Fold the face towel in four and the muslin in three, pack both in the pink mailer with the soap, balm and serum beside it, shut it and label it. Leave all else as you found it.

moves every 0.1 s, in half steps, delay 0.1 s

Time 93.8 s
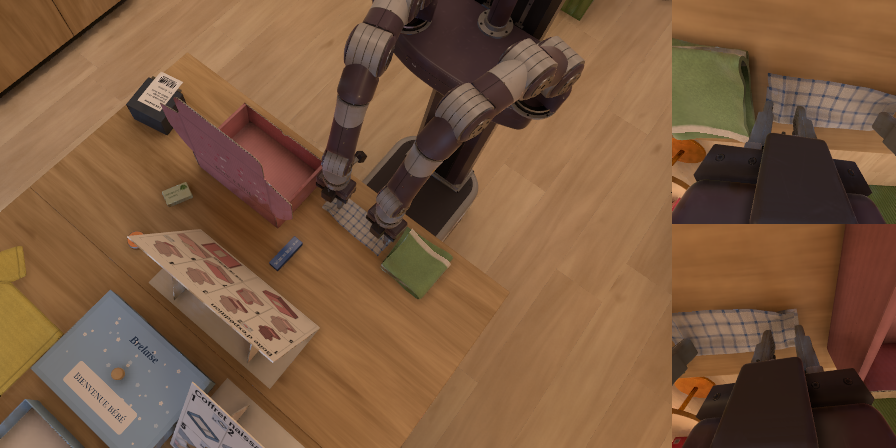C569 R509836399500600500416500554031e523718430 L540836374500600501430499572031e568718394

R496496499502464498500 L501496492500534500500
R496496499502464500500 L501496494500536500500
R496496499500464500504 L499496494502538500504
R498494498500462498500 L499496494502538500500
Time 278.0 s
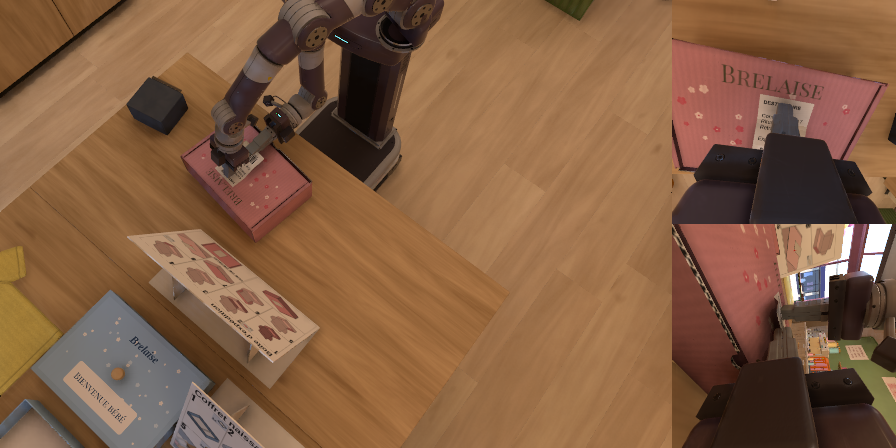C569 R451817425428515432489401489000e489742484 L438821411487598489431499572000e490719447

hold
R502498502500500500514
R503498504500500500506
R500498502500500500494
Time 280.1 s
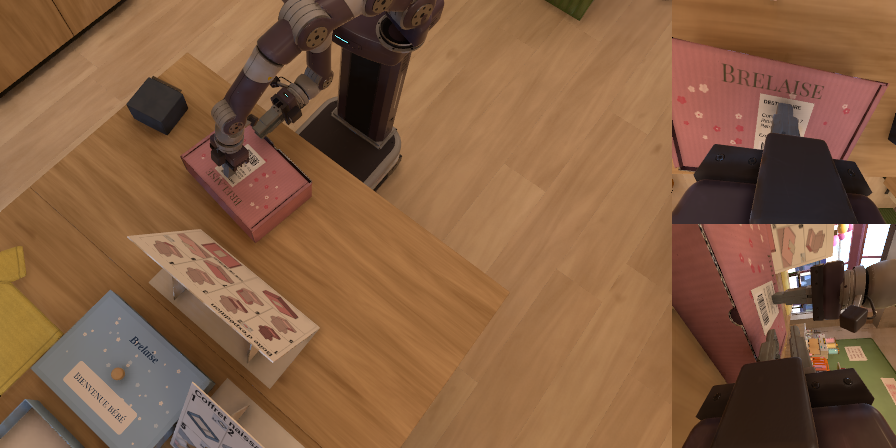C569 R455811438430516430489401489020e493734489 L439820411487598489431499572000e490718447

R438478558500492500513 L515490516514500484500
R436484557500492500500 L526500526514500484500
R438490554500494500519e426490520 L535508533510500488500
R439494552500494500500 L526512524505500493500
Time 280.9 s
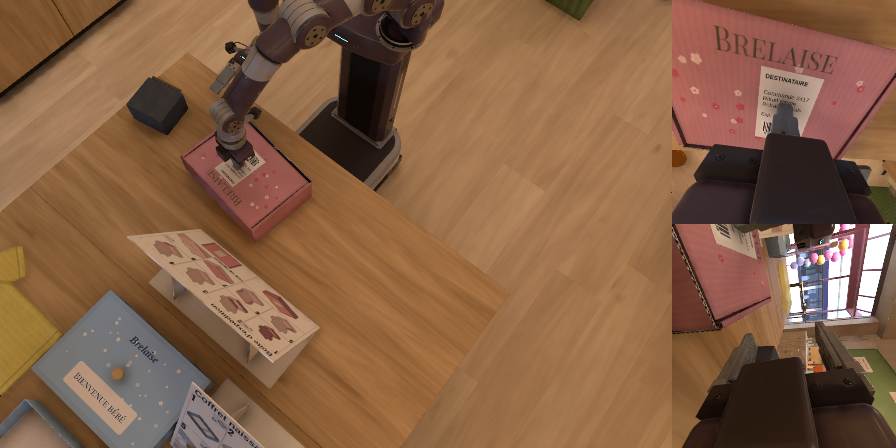C569 R429805460439518422489402486085e462727496 L445821417499600498431500572000e489718447

R471502523
R488500512498498502500 L503494504
R497500505 L505486507
R500498502500500500500 L517482516
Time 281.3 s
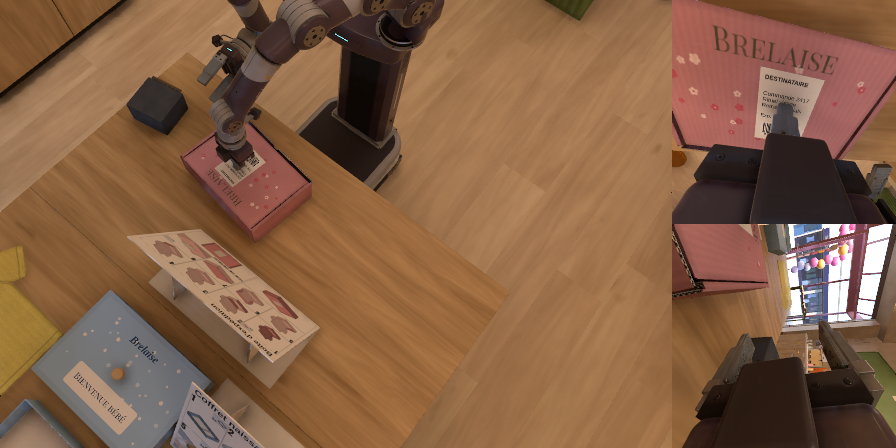C569 R422806465442517421490402486094e450729501 L445821417499600498431500572000e489718447

L531484528
L535494533
L535504531
L523510519
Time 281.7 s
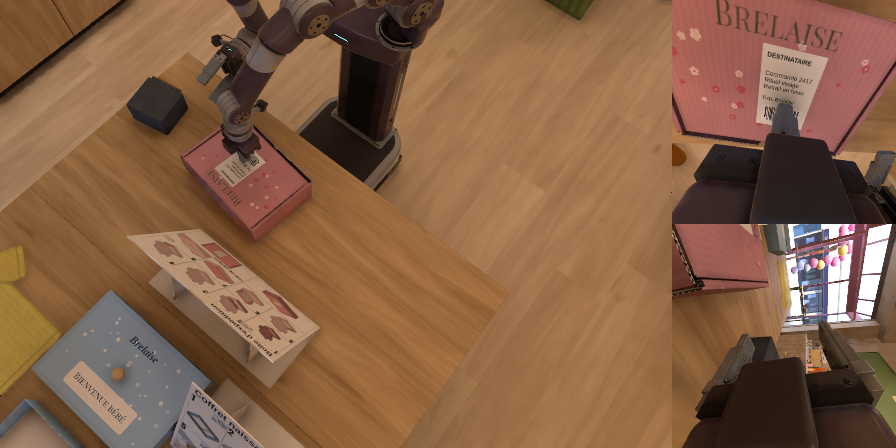C569 R422806465442517421490402486094e450729501 L449819422498600498431500572000e491712450

L509510507
L502510502
R502498500 L500510502
hold
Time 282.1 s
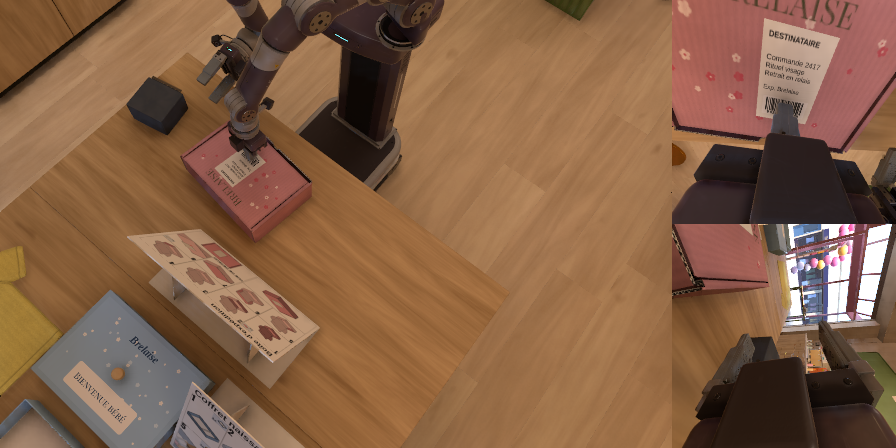C569 R421806465442517421490402486094e450729501 L452821425499600498431500572000e492712450

hold
hold
L502494502
L502486502500500500517
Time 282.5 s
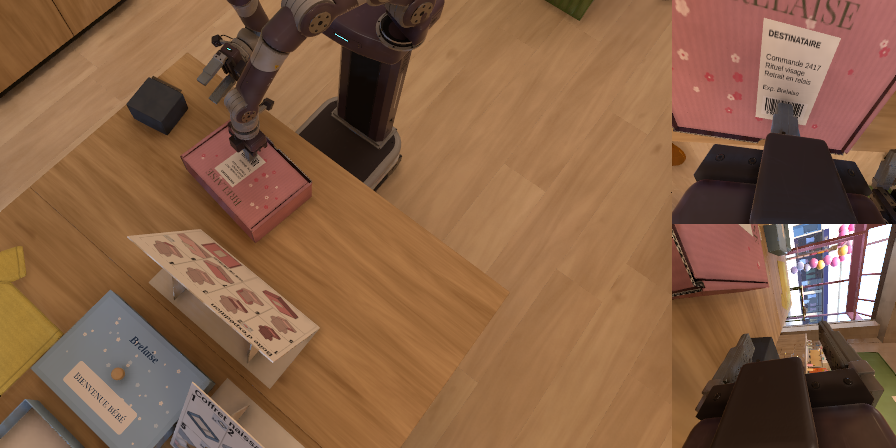C569 R422806465442517421490402486094e450729501 L452822425499600498431500572000e492712450

L502484502
L502488502500500500518
hold
L500496500500500500515
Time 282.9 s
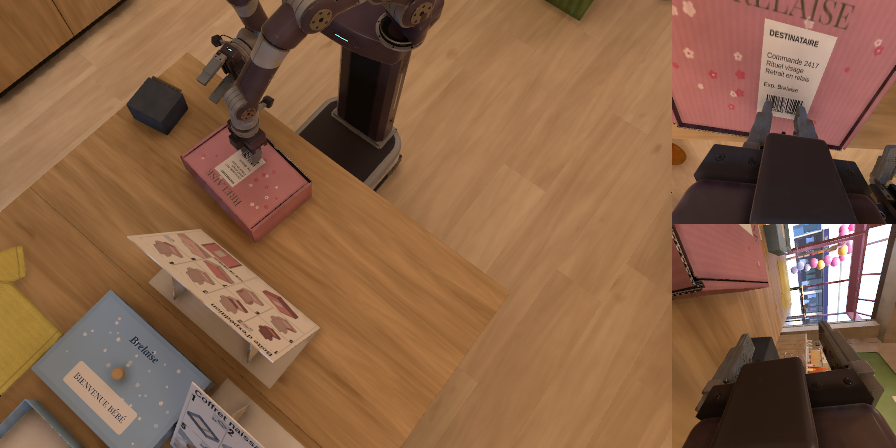C569 R422806465442517421490402486094e450729501 L452819425499600498431500572033e492710451

L502500502
L505506503
L505510503
L505510503
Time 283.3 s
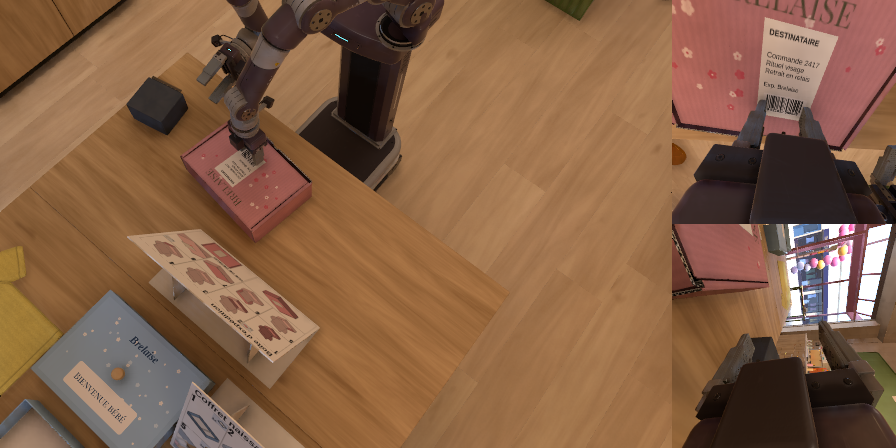C569 R422806465442517421490402486094e450729501 L452820425499600498431500572048e492710451

L502508502
L502508500
L500506500
L500504500
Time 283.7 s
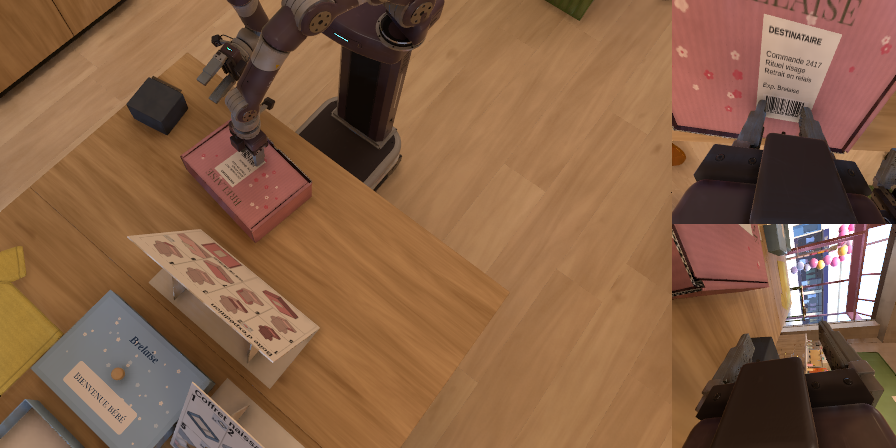C569 R422806465442517421490402486094e450729501 L453822425499600498431500572048e492712451

L502496500
L500488498
L488482488
L476484477
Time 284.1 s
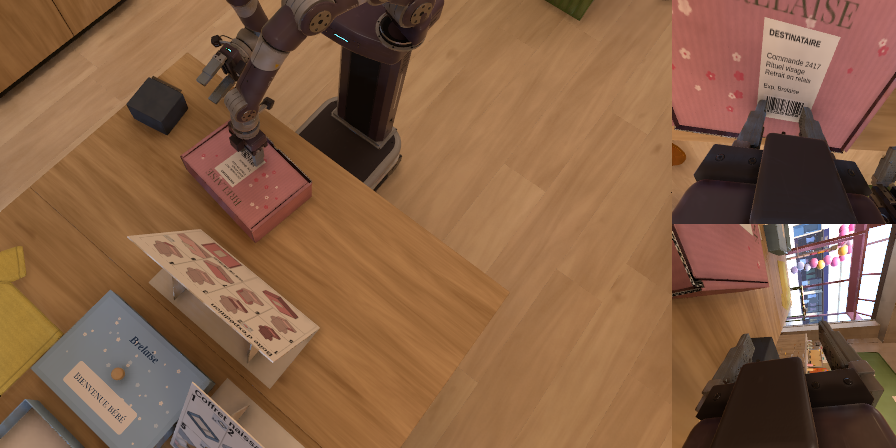C569 R421806464442517421490402486094e450729501 L452820424499600498431500572048e492711451

L469494470
L469504472
L479508483
L493510495
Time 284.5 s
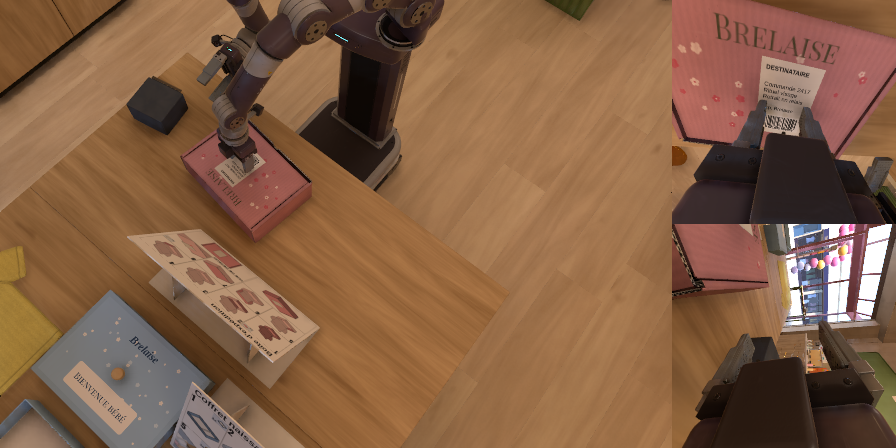C569 R422806465442518421490402486094e450729501 L446820419499600499431500572048e490715448

L500508500
L502508502
hold
L502504502
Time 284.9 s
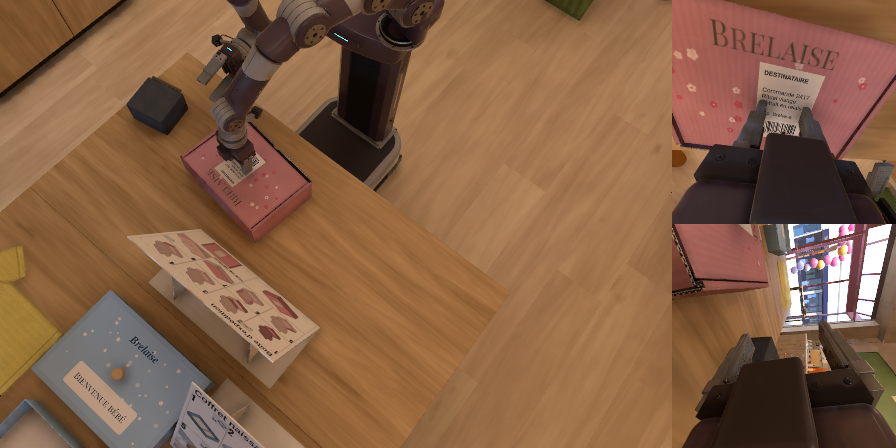C569 R422806465442517421490402486094e450729501 L445821418499600498431500572048e489718448

L502496502
L500486500
L488482488
L476484477
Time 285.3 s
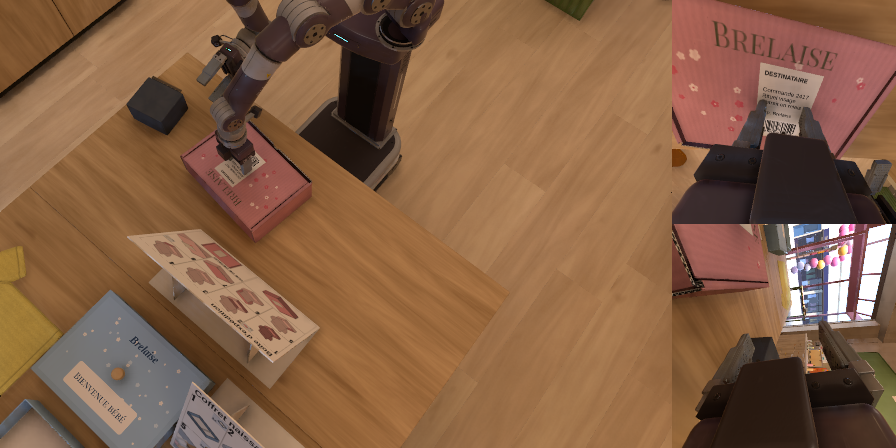C569 R421806464442517421490402486094e450729501 L445820418499600498431500572048e489717448

L469494468
L468502466
L481508481
L495510495
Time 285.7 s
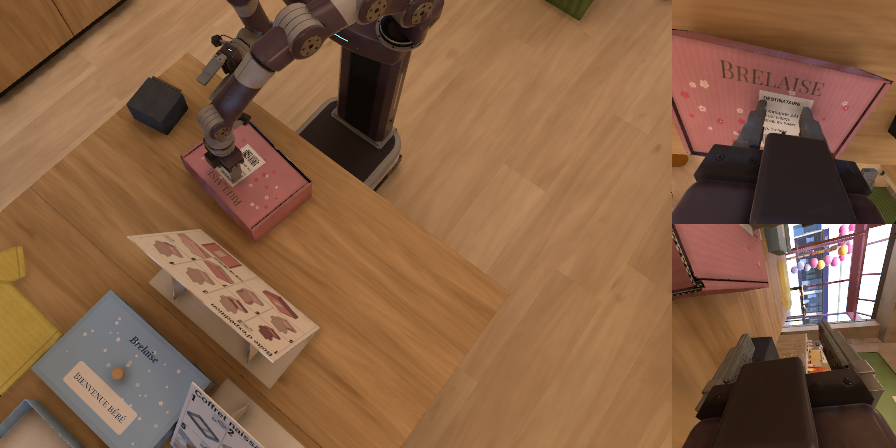C569 R422806465442518421490402486094e450729501 L438819411499600499431500572048e487723445

L502510502
L502508502
L502506502
hold
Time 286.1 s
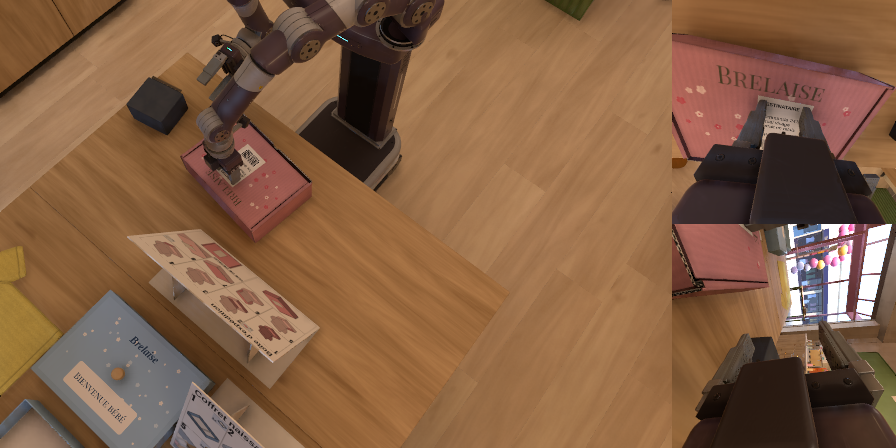C569 R422806465442517421490402486094e450729501 L438821411499600498431500572048e486725444

hold
L505504503
L505504507
L508504511
L510504513
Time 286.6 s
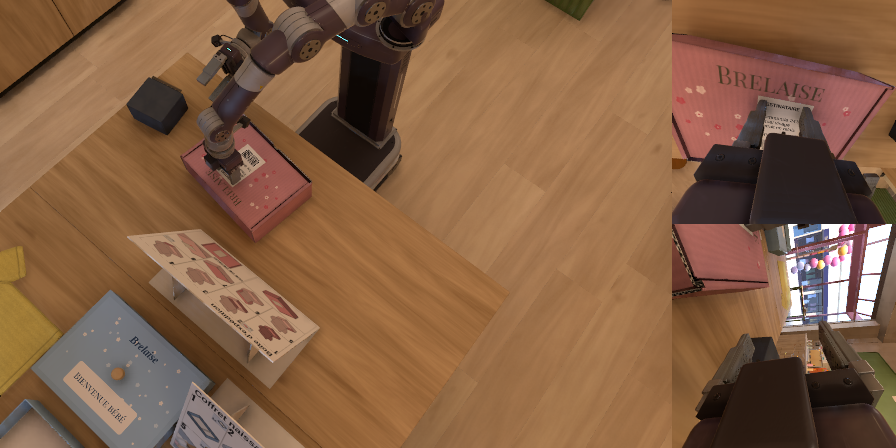C569 R422806464442517421490402486094e450729501 L438821411498600498431500572048e487725445

L512504512
L510504511
L507504507
hold
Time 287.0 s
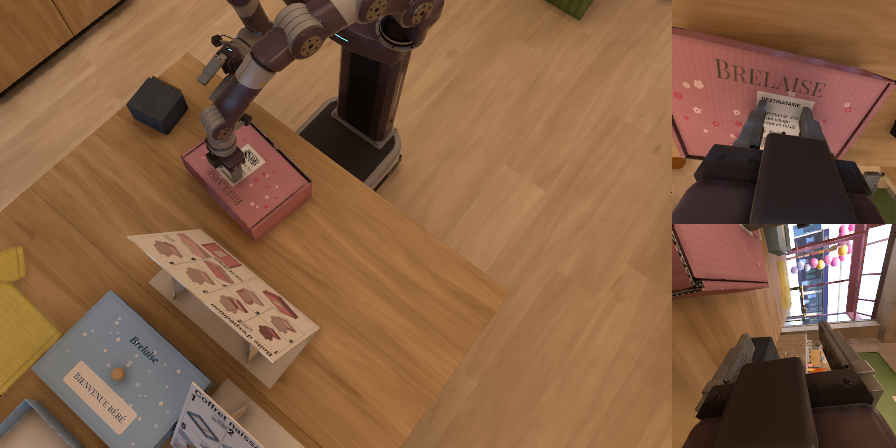C569 R422806465442517421490402486094e450729501 L439821413498600498431500572048e487723445

hold
L504490501498500502500
L502476498493500507513
L493466483486500514500
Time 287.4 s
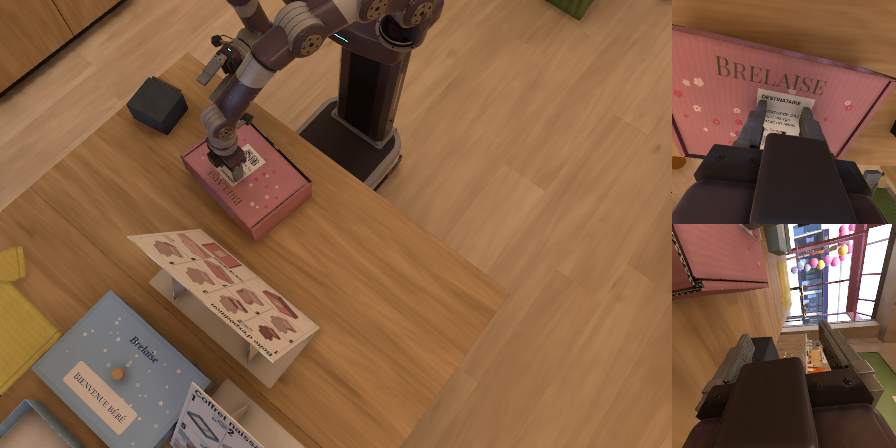C569 R421806465442517421490402486094e450729501 L439821413498600498431500572048e487722445

L489470467483500519513
L482478450481502521500
L476484437481502521510
L471490432481500521500
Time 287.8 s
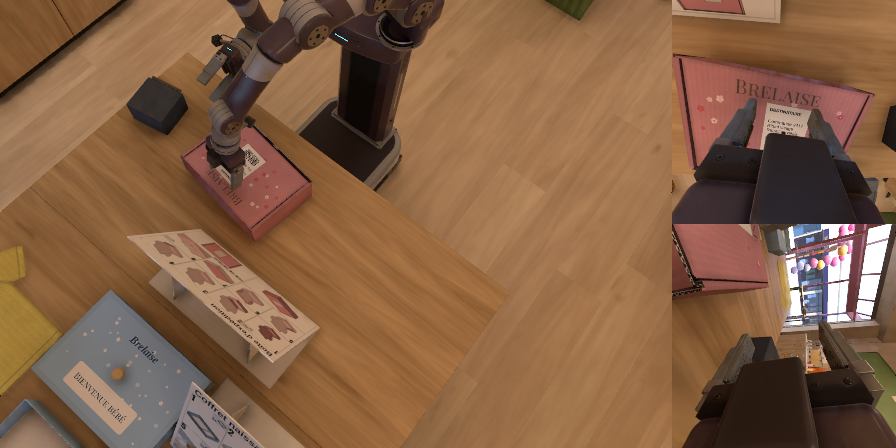C569 R422806465442517421490402486094e450729501 L437815407485598487431500573075e490716446

L467498432481500519507
L466506438480500517500
L465514447482500517500
L480530465486500514500
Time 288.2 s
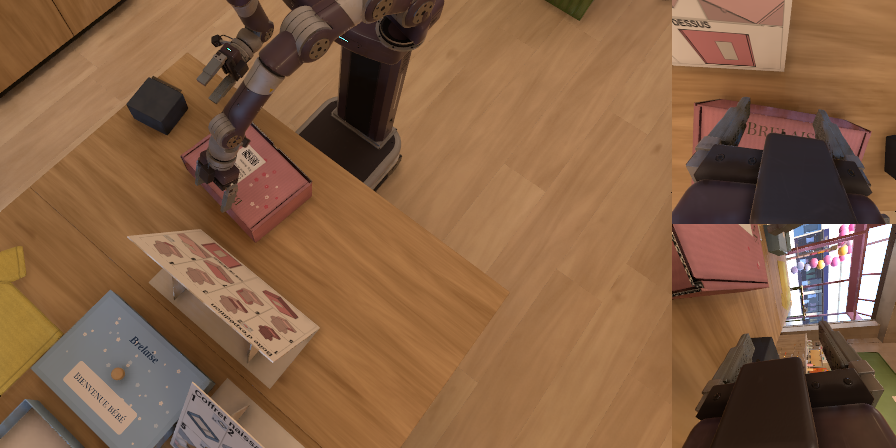C569 R422806465442517421490402486094e450729501 L429816391471592473431500573092e491722442

L496542484491500509500
L507536503
L512524512
L514510512498498500500
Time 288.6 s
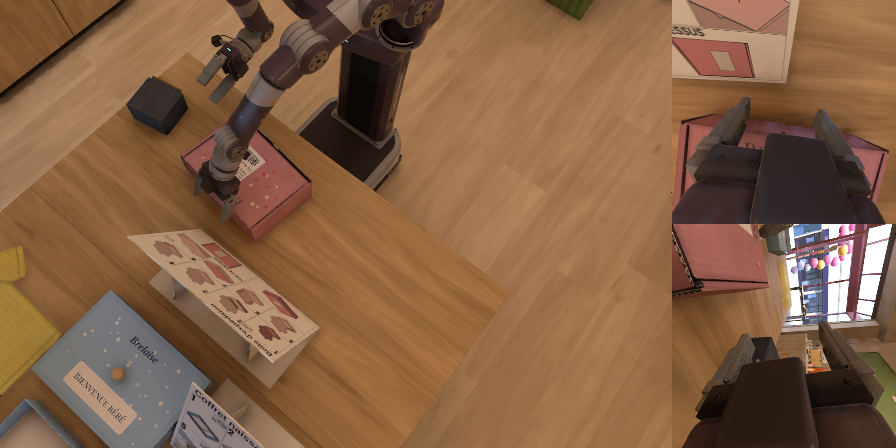C569 R422806464442517421490402486094e450729501 L428823388466589468431500573092e490729440

L514502510500496500500
L518498513500494500500
L521496515500494500500
L523500519502494498500
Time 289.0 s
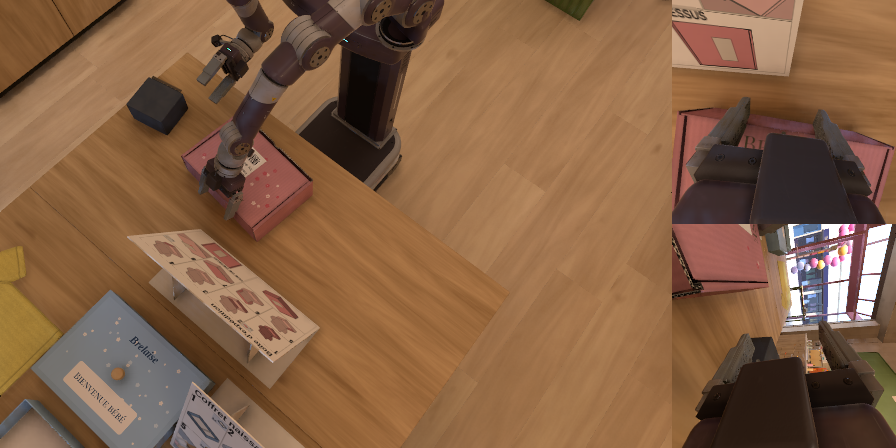C569 R422806465442517421490402486094e450729501 L430824390467588467430500571092e491728442

L523500519502492498500
L523500519502492498500
L523500517502494500500
L523500517502494500500
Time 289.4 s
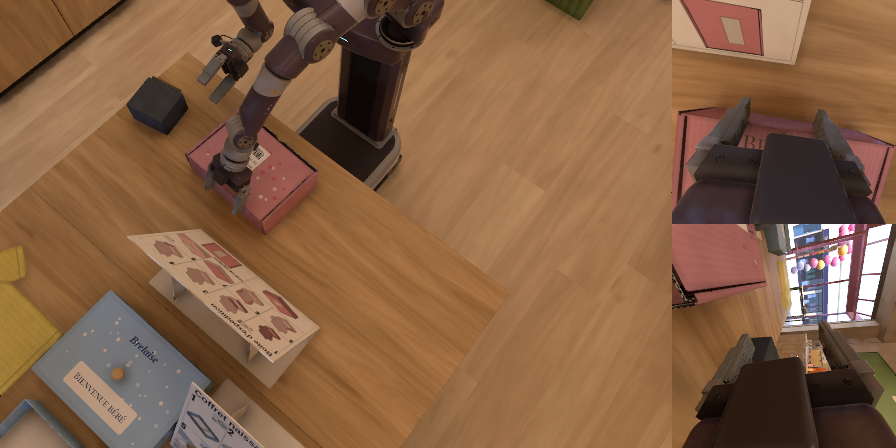C569 R422806465442517421490402486094e450729501 L435824394470589466426501567092e493725444

L525500516504492497500
L521500515502494498500
L514498510500496500500
L507498507
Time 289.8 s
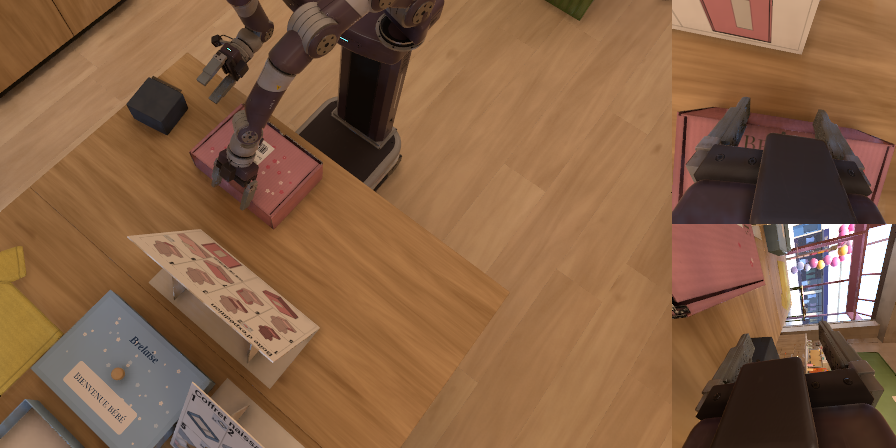C569 R422806465442517421490402486094e450729501 L439824396472590466423500564092e495723446

hold
L502500502
hold
R500498502 L502496502
R496490503502500500500 L498484498502500500500
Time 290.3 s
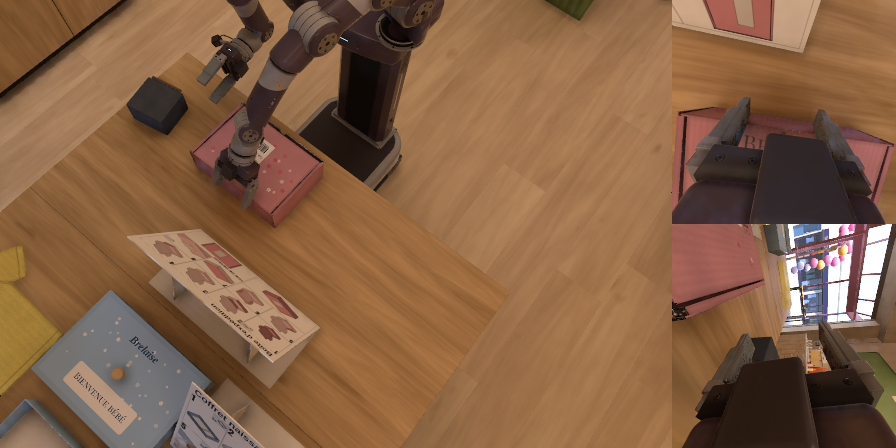C569 R422806465442517421490402486094e450729501 L440824397472590465423500563092e495723446

R488482504506502497500 L495466495
R481474509507504495500 L504442499506500497500
R476468514509506495500 L518426509509500495500
R473466520513508494500 L536424521513502492500
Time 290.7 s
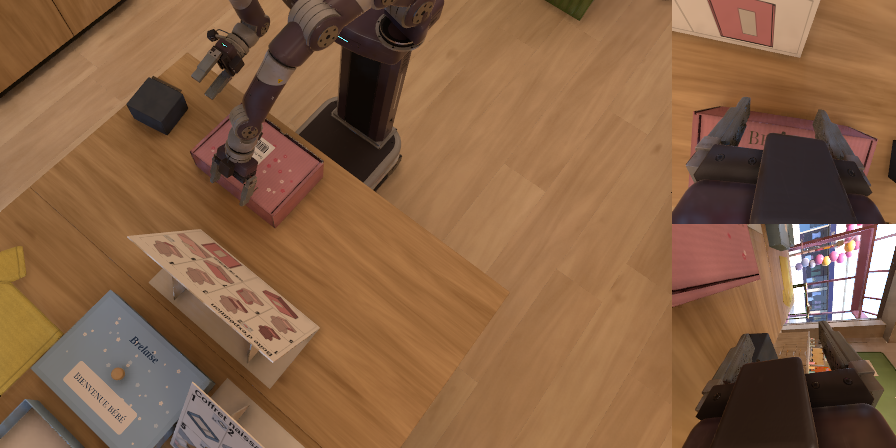C569 R419803465441521422488402483094e448723502 L440818396473591467423499563092e495717446

R469466525515508492500 L551428530515504490500
R470466529515508492500 L565434542514504488500e542434520
R470468531515508490500 L577444551514504486500
R473470535517508489500 L581452552516504485500
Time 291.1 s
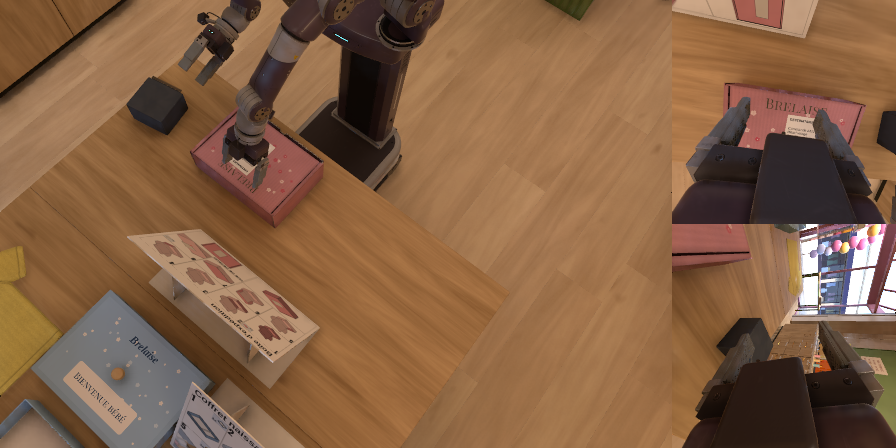C569 R412795471438534429480406472094e445709508 L451801404479595478424499565092e502701449

R475470536517510489500 L583460550516504485500
R480472538517510489500 L584466546516502485500
R482474541517508489500 L586470543516502483500
R484478543515508492500 L581474542514504484500
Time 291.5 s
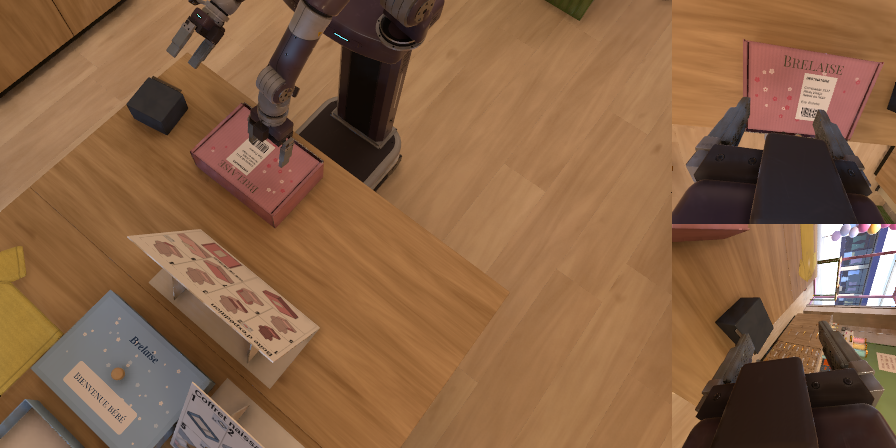C569 R407789479438548438470412463094e445695517 L469793414488599488426499567092e512689454

R486482541513508492500 L573478539512504486500
R491486532509506493500 L559486529510502488500
R495490523507504495500 L544492520507500493500
R498494512 L524496512505500495500
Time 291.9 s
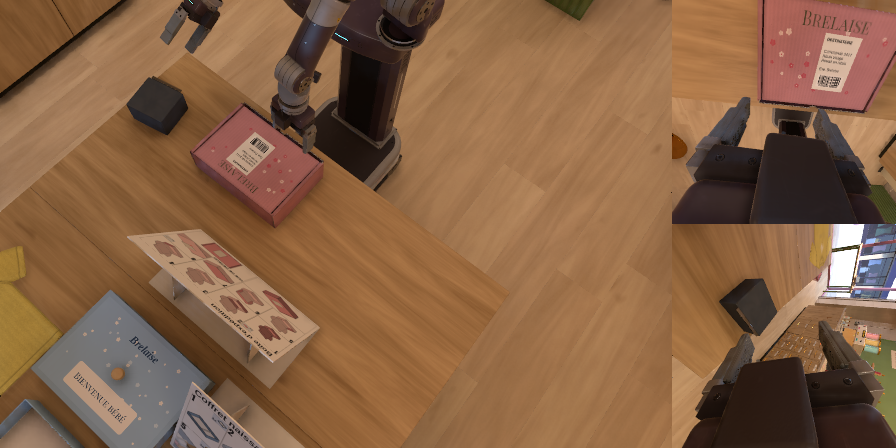C569 R404786487438556445463417457094e447686524 L482789421496600496427500568092e519683458

hold
hold
hold
hold
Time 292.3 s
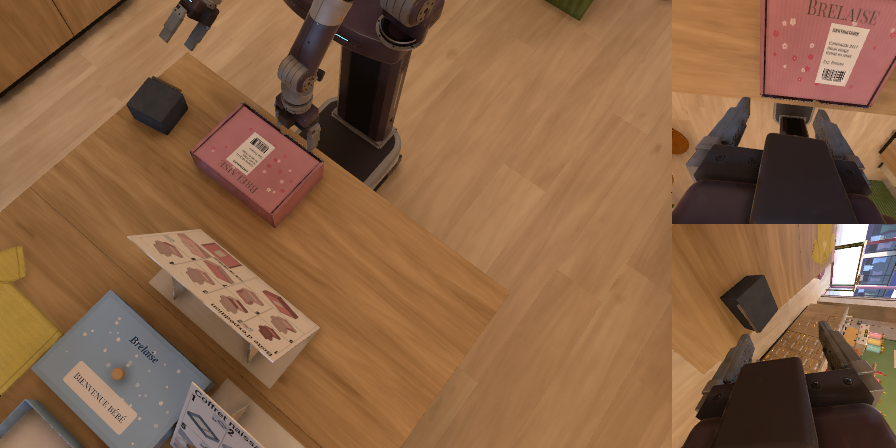C569 R404786488438557446463418456094e448684525 L484789422497600498427500568092e520682458

hold
hold
R504498499 L504498501
hold
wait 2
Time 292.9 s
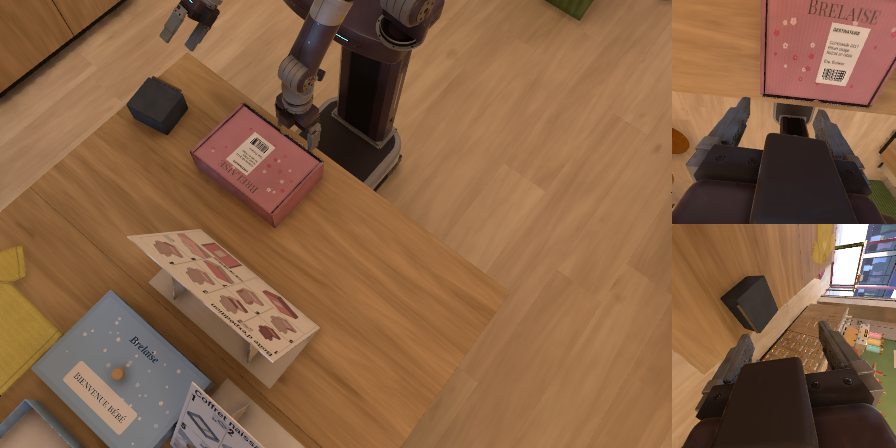C569 R404786487438557446463418456094e448685525 L484789422497600498427500568092e520682458

hold
hold
hold
hold
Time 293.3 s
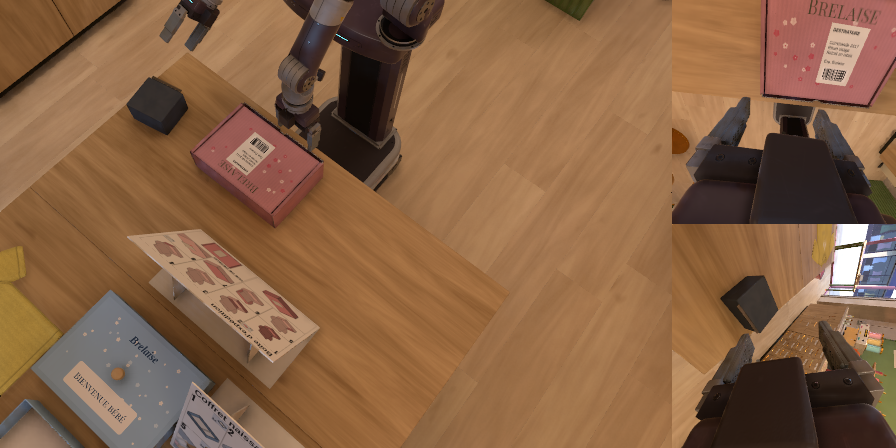C569 R404786487438557446463418456094e448685525 L484789422497600498427500568092e520682458

hold
hold
